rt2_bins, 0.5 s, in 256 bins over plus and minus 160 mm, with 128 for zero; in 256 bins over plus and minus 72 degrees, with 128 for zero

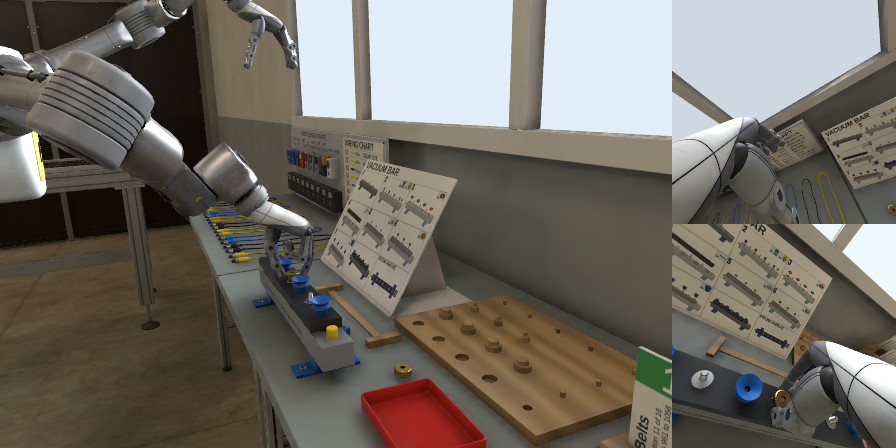R 499 -416 96, 1 1 -100, 89 -45 0, 12, tips 15 30 134, 16 69 135, 7 48 72, -11 44 63. L 674 -30 505, 0 0 -100, -100 0 0, 104, tips 9 10 133, 25 -112 135, 6 -113 135, -11 -113 131. Camera 85 -1242 415, 51 82 -24, 84 -54 -5

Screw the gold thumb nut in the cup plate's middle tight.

0 128 128 128 128 129 75 255 128 128 128 128 128 128 128 129 125 127 130 126 128 128 128 128 128 128 0 128 128 128 128 128 128 128 128 128 128 128 128
